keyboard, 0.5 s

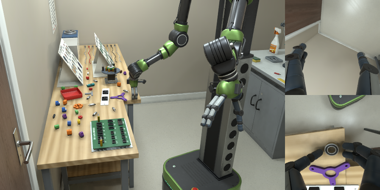R -55 848 1731, 0 100 0, 15 0 -99, 44, tips 0 -31 130, 12 30 131, -12 30 131. L 264 470 763, -15 88 -45, 87 33 35, 126, tips 0 75 145, 12 -74 147, -12 -74 147. Base. Camera 1654, 0 43 90, 100 -1 0

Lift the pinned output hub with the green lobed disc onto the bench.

R> a2 r21 w4
